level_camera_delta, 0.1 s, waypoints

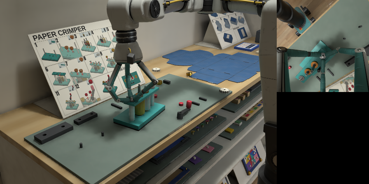R -23 412 824, 6 99 -8, -93 9 37, 14, tips 0 -12 167, 12 8 168, -13 8 167. Base. Camera 485, 0 40 92, 100 1 0

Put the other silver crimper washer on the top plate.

R500500499500500501486t500502499i497499498m503499499 B500500500
